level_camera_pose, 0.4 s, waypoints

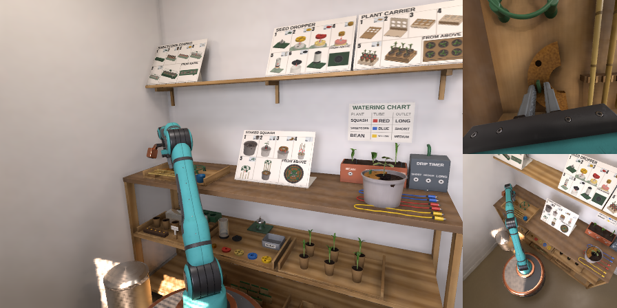R -412 468 1827, 12 99 -4, -33 0 -94, 17. Base. Camera 501, -1 22 98, 100 5 0
R397617707512599496467500406017 B500500500

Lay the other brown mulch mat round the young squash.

R397617707512599496467500406012
